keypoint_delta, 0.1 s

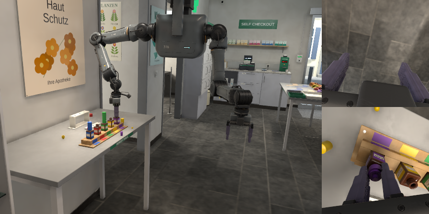R -293 491 1737, 0 100 0, 22 0 -98, 25. L 400 448 1217, 0 100 0, -96 0 29, 94. Base. Camera 1473, 1 24 97, 100 -3 0

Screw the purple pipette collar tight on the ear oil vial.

R500500500497500515503500485 L500500500 B500500500
